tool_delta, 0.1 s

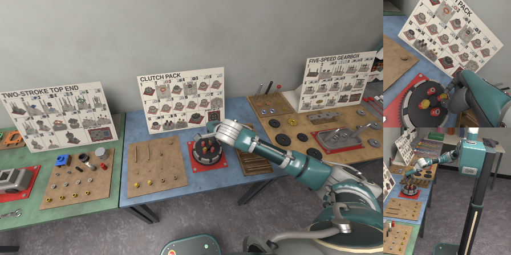R 85 625 403, 1 100 1, -21 -1 98, 4, tips 13 33 125, 16 58 125, 6 45 63, -10 43 56, -22 41 51. Base. Head -11 53. Camera 1527, 0 80 60, 100 0 0

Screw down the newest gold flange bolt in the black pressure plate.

R499499500500501454502t500499500i499503500m500500500r500500500l501499501 B500500500
